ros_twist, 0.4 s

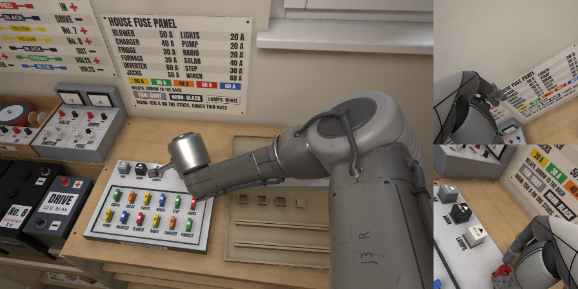R 694 -50 73, -2 2 -100, 94 35 -2, 9, tips 16 37 134, 17 77 135, 7 47 73, -11 45 65. L 689 70 618, 0 0 -100, -100 0 0, 104, tips 9 10 133, 25 -112 135, 7 -113 135, -11 -113 131. Base. Camera 257 -187 711, 65 4 -76, 2 -100 -3

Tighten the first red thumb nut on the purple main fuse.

right_twist: {linear: {x: 0.000, y: -0.001, z: -0.001}, angular: {x: 0.00, y: 0.00, z: 0.00}}
right_gripper: {position: 0.055}
right_thumb: {thumb_x: -0.006, thumb_y: -0.041, thumb_z: -0.005}
right_index: {index_x: -0.002, index_y: 0.027, index_z: -0.003}
right_middle: {middle_x: 0.000, middle_y: 0.001, middle_z: 0.012}
right_ring: {ring_x: 0.000, ring_y: -0.001, ring_z: 0.009}
left_twist: {linear: {x: 0.000, y: -0.001, z: 0.000}, angular: {x: 0.00, y: 0.00, z: 0.00}}
left_gripper: {position: 0.104}
left_thumb: {thumb_x: 0.000, thumb_y: 0.000, thumb_z: 0.000}
left_index: {index_x: 0.000, index_y: 0.000, index_z: 0.000}
left_middle: {middle_x: 0.000, middle_y: 0.000, middle_z: 0.000}
left_ring: {ring_x: 0.000, ring_y: 0.000, ring_z: 0.000}
cmd_vel: {linear: {x: 0.000, y: 0.000}, angular: {z: 0.000}}
